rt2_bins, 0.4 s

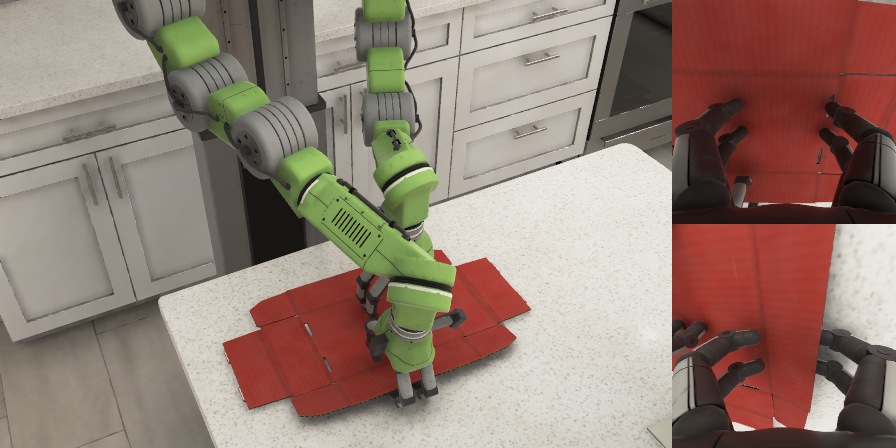R 586 -37 9, -25 1 -97, 97 -3 -25, 45, tips 19 -30 130, 18 31 131, -18 31 131, -18 -30 131. L 462 38 19, -1 0 -100, 3 100 0, 90, tips 18 53 146, 18 -53 147, -18 -53 147, -18 53 146. Base. Camera 1230 -398 923, -71 30 -64, 41 91 -3

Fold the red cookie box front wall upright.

0 120 128 146 128 138 128 167 128 128 128 128 128 128 128 127 128 128 128 128 127 128 119 128 128 128 72 128 128 128 128 128 128 128 128 128 128 128 128 128 128 128
